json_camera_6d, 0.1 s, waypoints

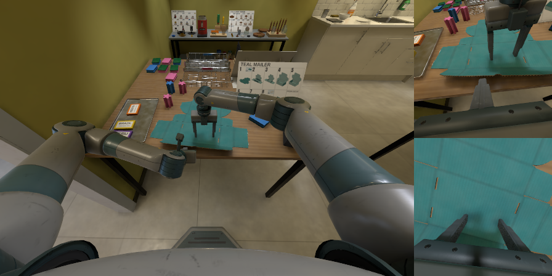R -14 -19 805, 0 64 77, 100 -1 1, 90. L -110 61 697, 0 -10 100, 100 -1 0, 0. Base. Head 0 50. Camera 1402, 0 -64 -77
{"right": {"position": [-0.014, -0.019, 0.805], "rotation": [-0.011, -0.770, 0.637, 1.000, -0.008, 0.007], "gripper": 0.090}, "left": {"position": [-0.110, 0.061, 0.697], "rotation": [-0.006, -0.995, -0.097, 1.000, -0.006, 0.003], "gripper": 0.000}, "base": [0.000, 0.000, 0.000], "head": [-0.001, 0.873]}

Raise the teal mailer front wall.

{"right": {"position": [-0.015, -0.022, 0.803], "rotation": [-0.002, -0.768, 0.640, 1.000, -0.001, 0.002], "gripper": 0.093}, "left": {"position": [-0.111, 0.061, 0.701], "rotation": [0.081, -0.992, -0.099, 0.993, 0.088, -0.076], "gripper": 0.000}, "base": [0.000, 0.001, -0.001], "head": [0.002, 0.873]}
